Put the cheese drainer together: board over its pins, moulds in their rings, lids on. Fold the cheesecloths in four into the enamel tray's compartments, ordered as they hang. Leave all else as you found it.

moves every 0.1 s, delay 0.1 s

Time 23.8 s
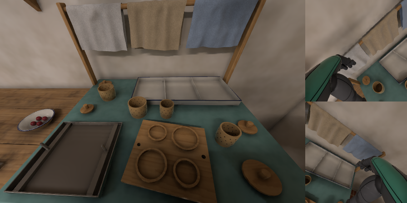C540 R544480318500600500519500598096t515488623i521606624m504606625r487607622l472604602e589486250 L449476346500600500481500402096t515512623i521394624m504394625r487393622l472396602e414498287 E511528

hold
E500511
E501536
E501567
E502590
E502593
E502572
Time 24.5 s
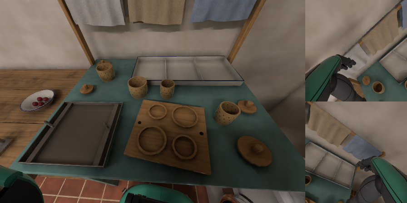C549 R544477320500600500519500598096t515488623i521606624m504606625r487607622l472604602e589482252 L449473348500600500481500402096t515512623i521394624m504394625r487393622l472396602e415495288 E511537

hold
hold
hold
hold
hold
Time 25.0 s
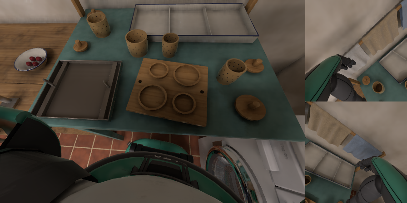C566 R545471324500600500520500598096t515488623i521606624m504606625r487607622l472604602e589477256 L450467353500600500480500402096t515512623i521394624m504394625r487393622l472396602e415489294 E512554

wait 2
R500496499 L500496499
R500489497e499494501 L500489497e501490497
R499480496501500500500e498486501 L499480496501500500500e501482496
R499472496e496479499 L499471496e503475495
R499470497e493476499 L499469497e509473496
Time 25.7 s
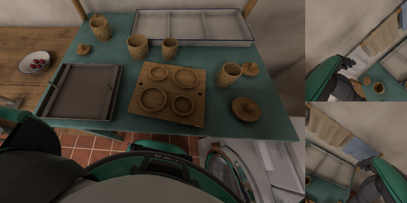C565 R545471325500600501520499598096t515488623i521606624m504606625r487607622l472604602e589479258 L451467354500600500480500402096t515512623i521394624m504394625r487393622l472396602e416490295 E512554

R500472499e493476498 L500472499e509474496
R500477501e496478498 L501478501e505478497
R500481502e498479498 L501481502e503480497
R500479502e497478497 L500479502e504478497
R500479501e496479498 L500479502e506478498
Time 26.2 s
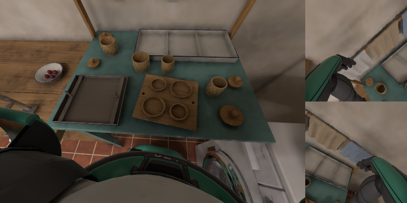C561 R546472331500600501520499598096t515488623i521606624m504606625r487607622l472604602e587482263 L452468359500600500480500402096t515512623i521394624m504394625r487393622l472396602e421492299 E512554

R500481501e497481499 L500481501500500500500e505480498
R501487502e501484499 L501487502e501486500
R501495503499500500500e502491500 L501495503e499493501
hold
hold
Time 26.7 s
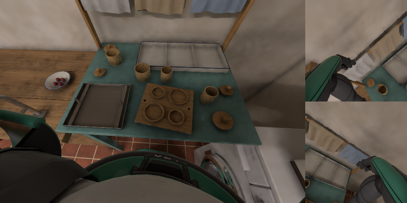C559 R547476335500600501520500598096t515488623i521606624m504606625r487607622l472604602e588483266 L453472364500600500480500402096t515512623i521394624m504394625r487393622l472396602e424494302 E512554

hold
R500498499 L500498499500500500500
hold
B497502500
B489507500
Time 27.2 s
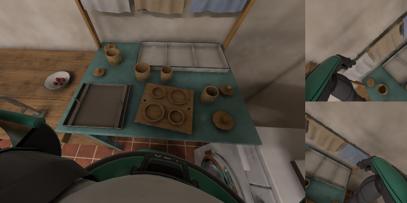C559 R547476335500600500520500598096t515488623i521606624m504606625r487607622l472604602e588484266 L453472364500600500480500402096t515512623i521394624m504394625r487393622l472396602e424494302 E512554

B479514500
B473518501
L493497493 B474517501
B483511500
hold
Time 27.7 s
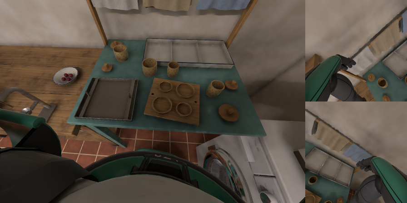C559 R547476335500600500520500598096t515488623i521606624m504606625r487607622l472604602e590484268 L453472364500600500480500402096t515512623i521394624m504394625r487393622l472396602e426494304 E512554

hold
hold
hold
hold
hold
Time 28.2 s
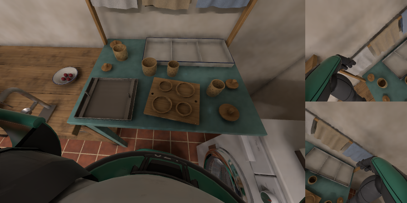C560 R548477336500600499520501598096t515488623i521606624m504606625r487607622l472604602e587483265 L453472365500600500480500402096t515512623i521394624m504394625r487393622l472396602e423494301 E512554

hold
hold
hold
hold
hold
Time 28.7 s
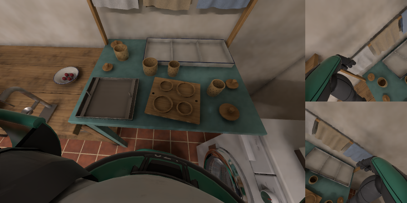C559 R547476335500600500520500598096t515488623i521606624m504606625r487607622l472604602e587483265 L453472364500600500480500402096t515512623i521394624m504394625r487393622l472396602e423494302 E512554

Lr500502500
Li501500500m501500500r500520501l501508504
Li502500500r501552487l503537506
Lm502500500r502563458l507561486
Li502500500r502544447l507556457
